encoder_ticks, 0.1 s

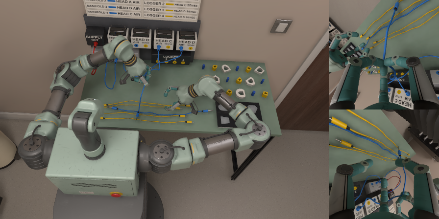R joints 92 78 -91 122 135 -70 -43, 399 -256 994, 12 62 -77, -19 78 59, 59, tips 0 -37 147, 33 19 147, -33 19 146. L joints 83 1 -59 91 -135 119 131, 456 -139 1068, -1 -42 -91, 9 90 -42, 0, tips 0 8 133, 6 -5 132, -7 -5 132. Torso joints 347. Base. Camera -302 -198 2035, 53 -3 -85, 2 -100 5
3095,2940,1017,3433,3589,1247,1562,59,0,-37,147,33,19,147,-33,19,146,2998,2063,1380,3083,509,3397,3538,0,0,8,133,6,-5,132,-7,-5,132,347,0,0,2048

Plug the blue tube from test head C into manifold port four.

3016,2939,995,3408,3642,1328,1507,59,0,-37,147,33,19,147,-33,19,146,2998,2058,1379,3078,507,3394,3540,6,0,-8,120,-12,8,113,10,5,115,347,0,0,2048
